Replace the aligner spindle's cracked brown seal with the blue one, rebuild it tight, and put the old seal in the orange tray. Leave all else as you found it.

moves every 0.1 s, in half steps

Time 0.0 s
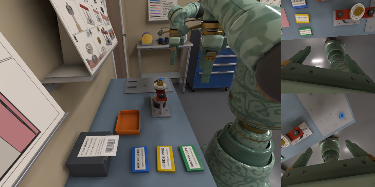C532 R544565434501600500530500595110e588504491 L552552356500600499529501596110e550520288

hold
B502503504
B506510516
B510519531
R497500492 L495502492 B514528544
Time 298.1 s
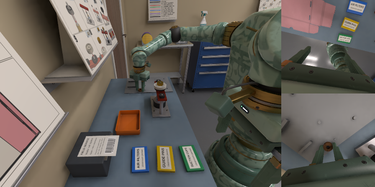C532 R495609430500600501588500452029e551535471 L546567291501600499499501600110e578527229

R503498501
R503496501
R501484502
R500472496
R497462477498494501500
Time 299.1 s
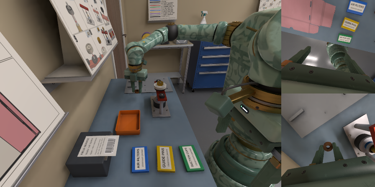C532 R491598405501600500595499470029e542530457 L546567291501600499499501600110e578527229

R479492381501476502500
R479494381499476503500
R480498383498476501500
R480500390498476501500
R482500406499480503500
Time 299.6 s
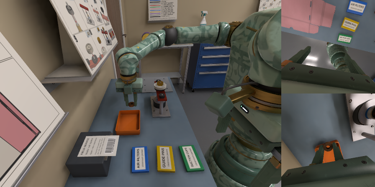C532 R485598374501600500600499492029e533530429 L546567291501600499499501600110e578527229

R488500425499484503500
R491502450501488502500
R494502468501492502500
R496500484
hold
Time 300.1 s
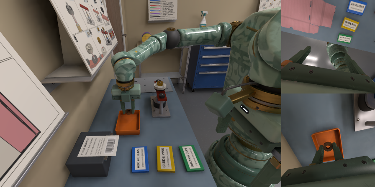C532 R483598364500600501600500499029e532531415 L546567291501600499499501600110e578527229

hold
hold
hold
R502520499
R501542497
R499544498
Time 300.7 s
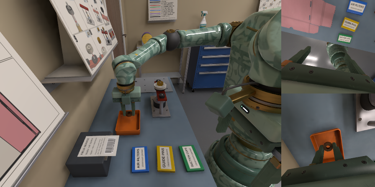C532 R483602364500600501600500499029e533534414 L546567291501600499499501600110e578527229

R500534500
R500524500
R502516499
R500508500
R500504500
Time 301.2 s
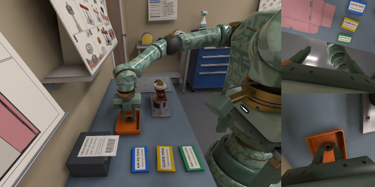C532 R483609364500600501600500499029e533537413 L546567291501600499499501600110e578527229

hold
hold
hold
R503500501500500500514
R503500501500500500509
hold
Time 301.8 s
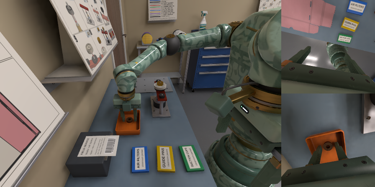C532 R483609364500600501600500499043e533538413 L546567291501600499499501600110e578527229

R500498500
R500490500
R502476499
R503460501
R501442502
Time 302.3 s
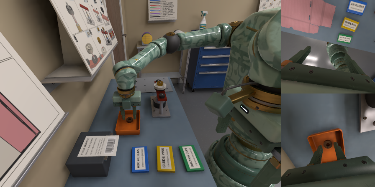C532 R483604364500600501600500499038e533535414 L546567291501600499499501600110e578527229

R506422500499500498518
R517400500
R530384499500500500524e503436529
R535378501
R533388502
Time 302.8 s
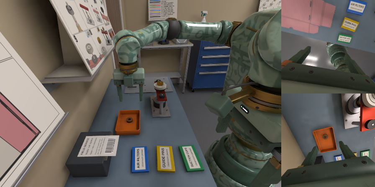C532 R488578364499600500600501499070e533519420 L546567291501600499499501600110e578527229

R530404499
R523428499
R517452500499500498500
R511474500
R504488500
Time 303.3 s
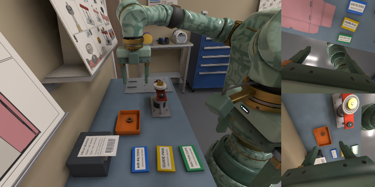C532 R493561364500600500600500499070e535509422 L546567291501600499499501600110e578527229

hold
hold
hold
hold
hold
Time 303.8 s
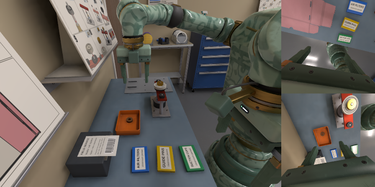C532 R493560364500600500600500499070e535508422 L546567291501600499499501600110e578527229

hold
hold
hold
hold
hold
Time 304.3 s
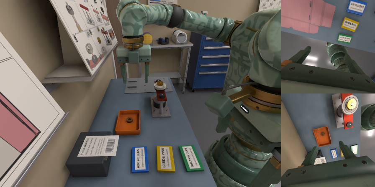C532 R493560364500600500600500499070e535508422 L546567291501600499499501600110e578527229

done
